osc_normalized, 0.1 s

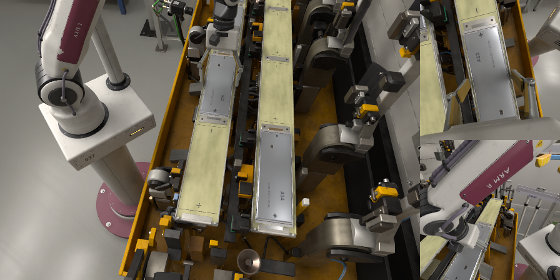R 204 442 324, 23 -23 -95, -70 -71 0, 108. Camera 713 14 1014, -41 32 -85, 60 80 1

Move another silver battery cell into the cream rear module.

[0.000, 0.000, 0.000, 0.000, 0.000, 0.000, -0.11]
